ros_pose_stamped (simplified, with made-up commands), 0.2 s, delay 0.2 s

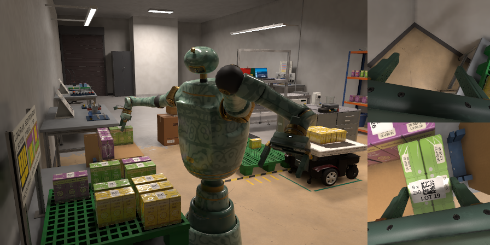R 176 -830 354, 34 -9 -93, -22 -97 2, 81. L 220 559 514, 74 16 -66, 21 -98 0, 110. Base. Camera 920 1043 838, -56 -80 -22, -82 57 0
right_pose: {position: {x: 0.1756, y: -0.8298, z: 0.3543}, orientation: {x: 0.977, y: -0.109, z: 0.178, w: 0.028}}
right_gripper: {position: 0.0806}
left_pose: {position: {x: 0.2196, y: 0.5590, z: 0.5142}, orientation: {x: -0.905, y: -0.097, z: -0.412, w: 0.044}}
left_gripper: {position: 0.1100}
base: {forward: 0.0000, left: 0.0000, turn_left: 0.000}

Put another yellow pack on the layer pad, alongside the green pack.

right_pose: {position: {x: 0.1808, y: -0.8235, z: 0.3865}, orientation: {x: 0.977, y: -0.109, z: 0.178, w: 0.028}}
left_pose: {position: {x: 0.2196, y: 0.5587, z: 0.5146}, orientation: {x: -0.905, y: -0.097, z: -0.412, w: 0.044}}
base: {forward: 0.0001, left: 0.0001, turn_left: 0.000}
